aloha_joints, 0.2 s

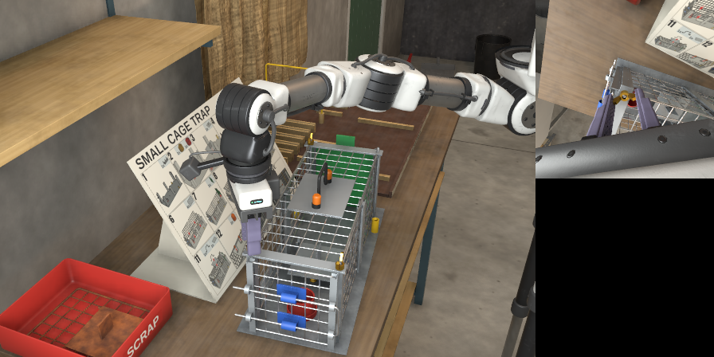R joints -36 106 -92 42 -78 101 -138, 596 574 181, 0 0 -100, 60 -80 0, 31. Torso joints 574. Base. Camera 265 1237 732, 35 -78 -51, -92 -40 -2
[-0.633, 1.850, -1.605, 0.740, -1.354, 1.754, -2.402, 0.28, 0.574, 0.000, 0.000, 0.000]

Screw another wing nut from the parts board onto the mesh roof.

[-0.632, 1.854, -1.618, 0.743, -1.341, 1.747, -2.027, 0.00, 0.574, 0.000, 0.000, 0.000]
